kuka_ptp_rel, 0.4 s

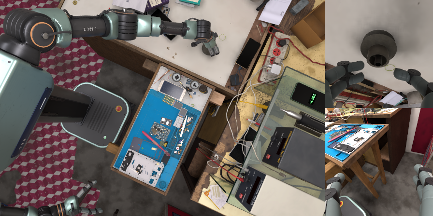R joints -35 34 89 122 -33 -11, 346 -307 789, 68 54 -50, 56 -82 -14, 126, tips 0 -75 146, 12 74 147, -12 74 147. L joints 25 36 45 26 -53 -73, 549 635 816, 33 27 -91, -63 77 0, 49, tips 0 34 130, 12 -32 131, -12 -32 131. Torso joints 795. Camera 484 167 1912, -3 6 -100, 91 42 0

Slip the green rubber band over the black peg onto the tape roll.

R: PTP_REL {A1 -0.04, A2 0.02, A3 0.03, A4 0.07, A5 0.01, A6 -0.06}
L: PTP_REL {A1 3.18, A2 1.05, A3 -2.86, A4 0.83, A5 -0.63, A6 -2.48}
L: GRIP(48.7)
